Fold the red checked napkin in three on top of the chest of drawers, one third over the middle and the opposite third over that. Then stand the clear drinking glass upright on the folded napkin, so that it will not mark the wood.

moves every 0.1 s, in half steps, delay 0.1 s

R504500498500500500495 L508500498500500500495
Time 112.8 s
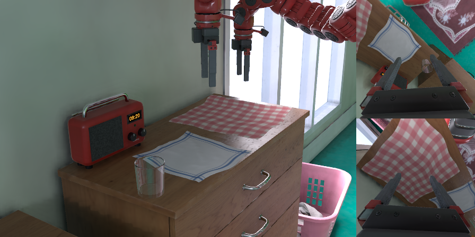C520 R557620688500600500517500401080e602559667 L518588564501600500517500401080e566516551

R512502501500502500500 L511508512501502502500
R524506507500506500486 L516520534501506502486
R541510517500512500500 L526538561501512502500
R553512524500516500492 L535548586501516502492
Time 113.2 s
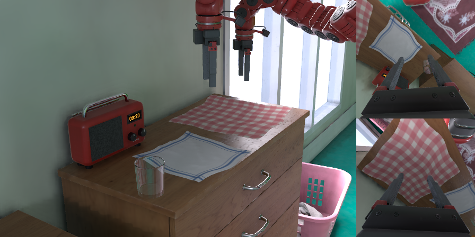C520 R560621689500600500513500401066e605560669 L520591570500600500514500401066e567518553

R561512524501518502500 L541556598502518504500
R564510522501518502494 L545560601502518504494
R564508518501524502500 L546560598503524505500
R565506515498530501494 L548558597501530506494
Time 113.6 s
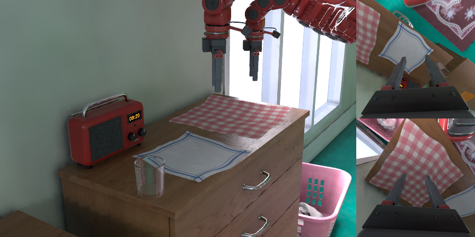C520 R571623694499600501502501400052e617562675 L527601587498600500502500400052e571526563

R562502514498536501500 L552556597502536508500
R562500514498538501494 L554556596502538508494
R564500513498540501500 L555556595504538507500
R563500512499538503496 L562556594503540505496
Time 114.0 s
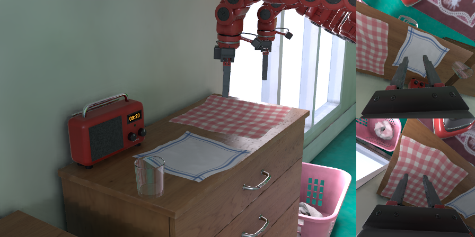C520 R581623697499600501479501402040e628562678 L536611605495600502479501402040e578532573

R565502511498538501500 L563558591504538507500
R564504509498536501500 L565558588504536507500
R563512507498532501500 L568560584503532505500
R562526505500526500500 L569560583503528505500
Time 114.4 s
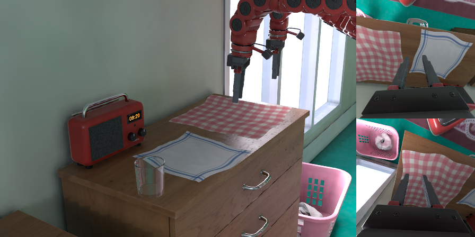C520 R593624699498600501458500409036e639563680 L547622621492600505458501409036e585539583

R556536504500522500500 L567558575503522505500
R548542501500518500500 L562552564500518504500
R540540499498514501500e526554493 L551542552502514504500
R533536498500510500500e518554491 L540532540502512504500
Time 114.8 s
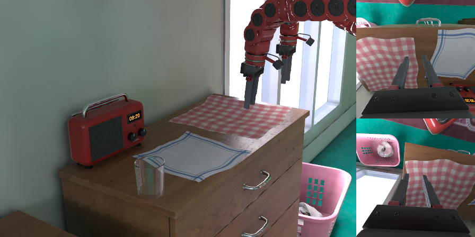C520 R602632699499600501446500416036e647568678 L559632635491599506446500416036e592546593

R520522499501508502500e511534494 L528522523
R511512499500504500500e504508498 L517512511501504502500
R505504497
hold
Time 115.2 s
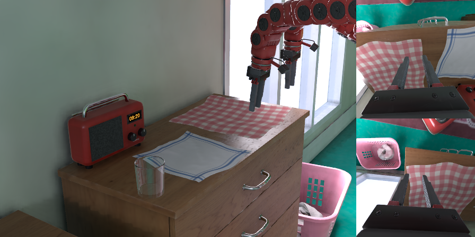C520 R604634699498600501444500417036e649573677 L561634637490599507444500417036e595547595

hold
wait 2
R503500496 L503500496
L504500495
hold
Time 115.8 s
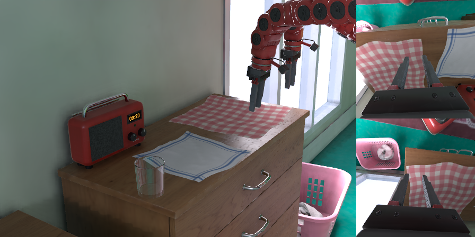C520 R604634699498600501444500417036e649573677 L561634637490599507444500417036e595547594

R504502498 L503500496
hold
hold
hold
R502504499 L502506499
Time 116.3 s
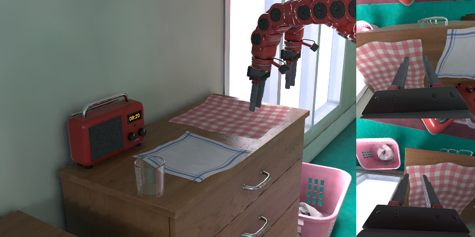C520 R604634699498600501444500417036e649573677 L561634637490599507444500417036e595547594

R502518499e497514504 L502520499e499518503
R502538499e497534504 L504538498e499536503
R502554499e498550501 L504556498e499552503
R502560499e497552499 L502560499e501556502
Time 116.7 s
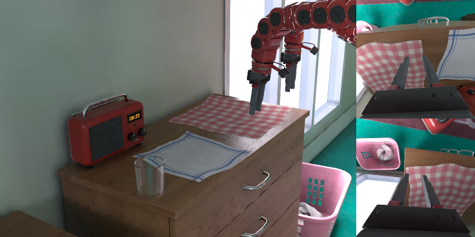C520 R604640699498600501444500417036e649578677 L561639637490599507444500417036e595553594

R502556499e498548501 L502558499e500554504
R502552499e498546501 L504552498e499548503
R501540497e497540504 L504540498e498538501
R502526499e498530505 L502524499e497524499
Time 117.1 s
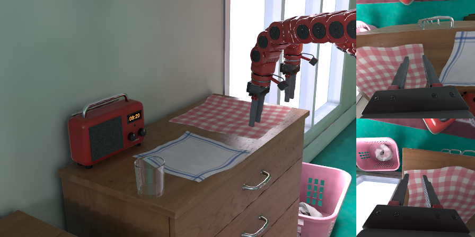C520 R604649699498600501444500417036e649587677 L561649637490599507444500417036e595562595

R502510499
L501502497
hold
hold
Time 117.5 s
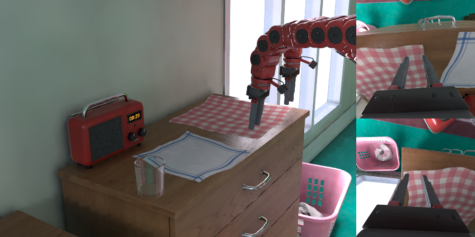C520 R604650699498600501444500417036e649589677 L561650637490599507444500417036e595563594

hold
R510510506497490495500 L517510489495502496500
R518520513493480488500 L531520481492504489500
R521530514491472484500 L536530478490504485500
R517536511491472484500 L531536481489504483500
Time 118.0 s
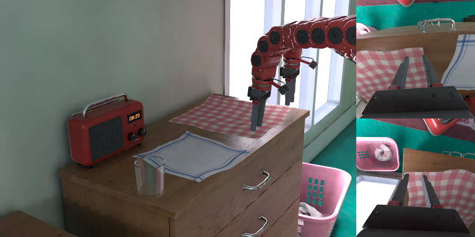C520 R606652701503600499450500413036e646590678 L564652635494600504443500418036e595566595

R511534503496478488500 L518536488
R507530501 L509532491
R504522498 L502522495
R502516499 L503516496
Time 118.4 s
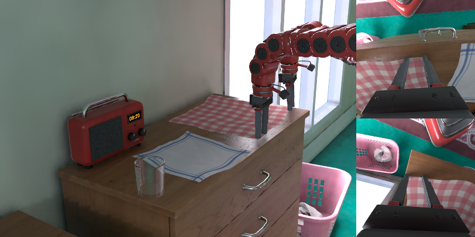C520 R607658702509600496461500408036e643591678 L567658633500600500442500419036e596571597

hold
L504514498
hold
hold
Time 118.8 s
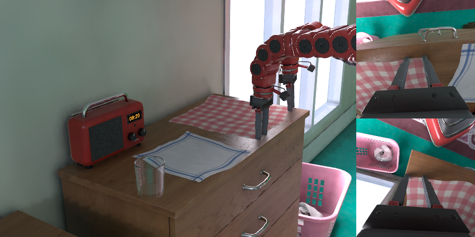C520 R607658702509600496461500408036e642592678 L567658633499600501442500419036e597572598

R502512495499500498490 L504512500499500498490
R500510491499500498490 L508508502499500498490
R499508489499500498490 L510508506499500498490
R499508489500502500490 L509508504499500498490
R499508489500502500490 L510508506499500498490
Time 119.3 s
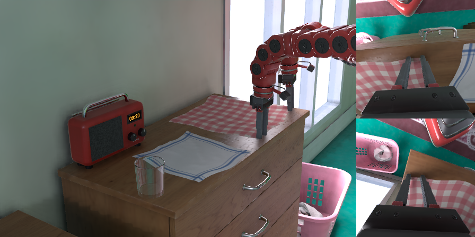C520 R607658701509600496461500408020e642592678 L567658634500600500442500419027e597571599

R500508491500500500491 L510508506500500500490
R499508489 L510508506500500500490
R499508489500500500495 L509508504500500500492
R498508488500502500495 L510508506500500500492
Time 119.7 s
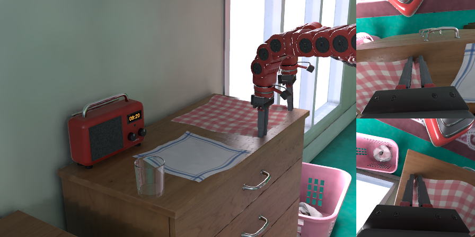C520 R606658699509600496461500408003e642592677 L568658635500600500442500419017e598571600

R500508491 L510508506500500500493
R500508491 L508508502
L507508501499500498495
hold
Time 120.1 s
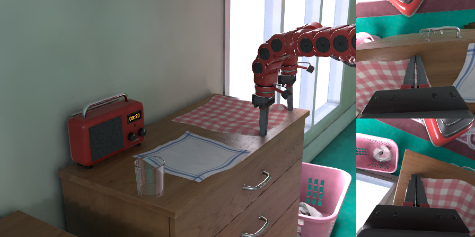C520 R606658698509600497461500408002e642592677 L569658637499600501442500419002e598571601

hold
R502508499
hold
hold
R508498494497500504500 L512498493
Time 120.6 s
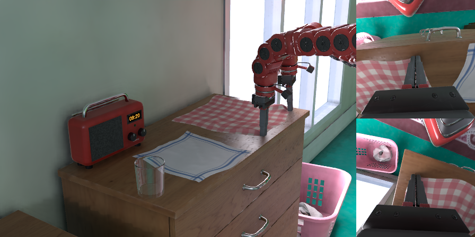C520 R606658698509600496461500408002e642592677 L569658637500600500442500419002e599571601

R514488488496502509500 L519488490500500500500
R523476483497504515500 L525476484501500502500e501486459
R532464479495506521500 L533464478502500504500e516492450
R540458474494506523500 L539456472505500504500e534506441
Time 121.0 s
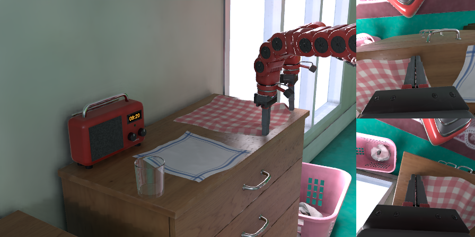C520 R608655696503600495460497409002e651591677 L572655635499600500442499419002e599570595

R541458471493506524500e593480491 L544454472e542506448
R538466473493506522500 L537460476e541504462
R531476477492504515500 L533470480501500502500e548510483
R529482482493504513500 L526476486501500502500e564524500
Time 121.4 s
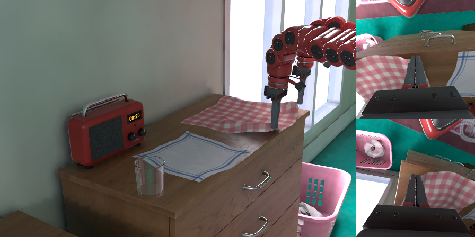C520 R615648691489599492458488410002e666589674 L579648631497600502442500419002e607572587

R527484483492502511500 L524476485502500504500e584534521
R529482482493504513500 L527480479501498502500e589532530
R532480479493504513500 L535482472e591524535
R541476471491504514500e561488479 L544478467501498502500e593512534
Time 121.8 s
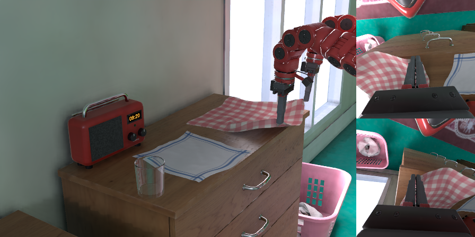C520 R619644689482598489457482412002e674588672 L583644629495600504442501419002e622578591

R549472465489506517500e572486473 L551474464e598504531
R539476472488506516500 L545478469499498503500e577500525
R511486492492508511500 L514488488497498504500e525502516
R473502517496506502500 L474500519e464508508
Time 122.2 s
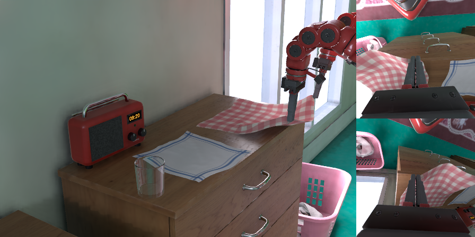C520 R626639683472595484455472415002e684587667 L591639623494600505443501418002e636579595

R439514539501504493500 L437510543499500503500e411506500
R419524552503504485500 L420522554e382496491
R416536554509504475500 L416536554502498504500e375482483
R419544552513504470500 L420544550505498504500e381476489
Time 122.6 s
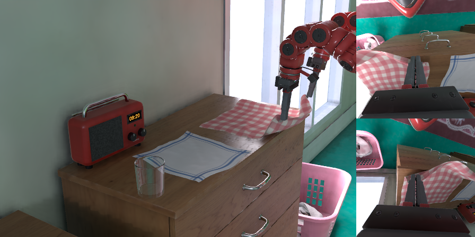C520 R616642690477596484452474416002e669587676 L580642630493600503443499418002e618579594

R423546551516504466500 L424548550508498507500
R429542549515506469500 L429540549512500510500
R437534543515506474500 L437532543511500512500
R450526534514506479500 L449522536511500512500
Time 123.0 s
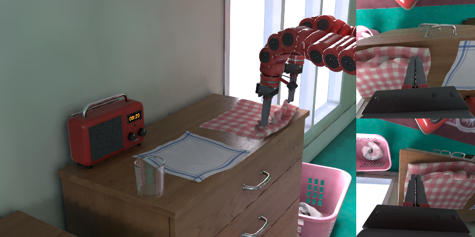C520 R602650700495599491447490416002e645588680 L566650639490599505444499417002e601573596

R464516526510504485500 L463514529510500510500
R477508517508502489500 L476508519
L487500514506500506500
R498502501
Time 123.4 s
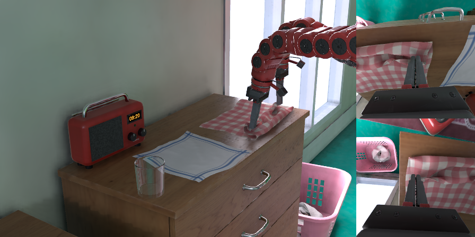C520 R595653704504600496444499417002e633588680 L559653643485598510444500417002e598570599

hold
L503502496
hold
hold
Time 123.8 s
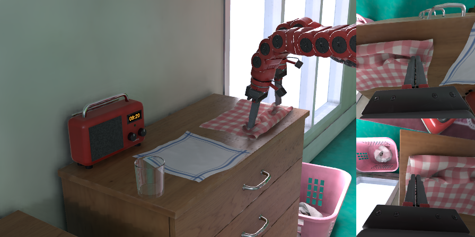C520 R595653704504600497444500417002e633588679 L559653644484598511444500417002e599571598

hold
R504500503500500500513 L500500496500500500513
R505500504500500500528 L498500492500500500528
R508500507 L497500490
R508500507501500502535 L496500488500500500536
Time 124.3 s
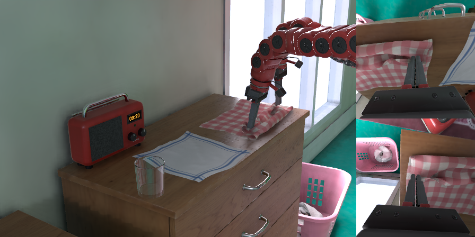C520 R595653705504600497444500417016e633588680 L559653643484598510444500417015e598571598

R509500509 L496500488
R508498507 L496498488
R505486509505502504500 L495484491
R500470509508502511500 L493466495
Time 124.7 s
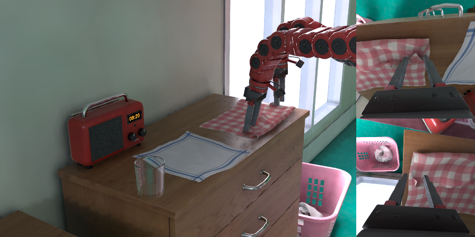C520 R596653707504600497444500417044e635588680 L558653641484598510444500417044e597571596

R497450511512500518500e545486508 L489446497e492478498
R497438511515498524500e554486507 L486434499e484458500
R498438513515500524500e549486508 L488436499e484452500
R499450512512500518500 L490448498
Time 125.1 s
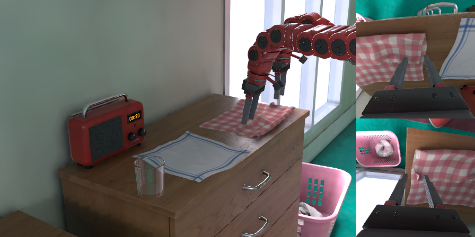C520 R596644709493600505444501417044e644585681 L555643641484598511444500417044e596565595

R498470505507500512500 L496472497
hold
R500498500 L501496497
hold
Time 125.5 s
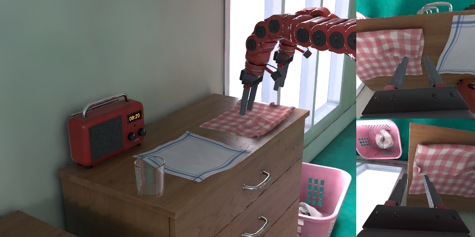C520 R595638710486599510444500417044e647584681 L554638641484598511444500417044e595563595

hold
R489482508504500507500 L490488507505498509500
R474464519509500513497 L477472517510498515500
R456442533514500522500 L461452528516498525500
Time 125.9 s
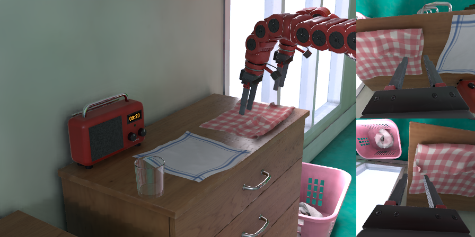C520 R594637711484598511444500417044e647583682 L553637642482598512445500417044e596563595

R446430538517500527500 L450440534521498530497
R437424543518500529500 L444432539522496533500
R435422544518500529500 L442430540523496535500
R434424547515498524500 L440424544522496536500
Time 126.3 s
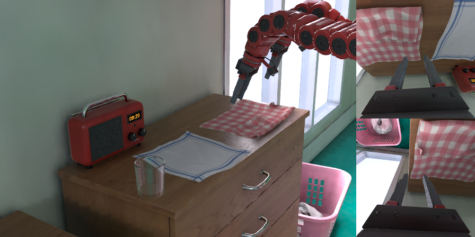C520 R583623719468592521444500417041e645579684 L542624649463590523446500416041e599564594

R434424547510496515497 L437422543522496536497
R432424548505494504500 L435420544522498536500
R432426546500492496500 L435420544522498536500
R435432539498490492500 L440424541520498533500
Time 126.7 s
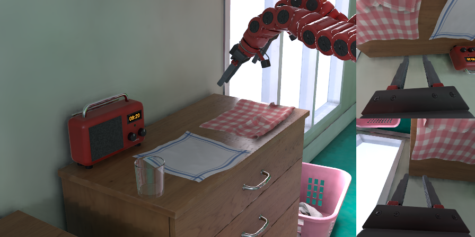C520 R570609728462590523447499415038e633572688 L530610657445576533448499415038e600563595

R443444533498492492500 L449432536518498529500
R457456525498494492500 L461444528514498522500
R467466518499496494497 L472458520511498517500
R481480508500498496497 L485474515
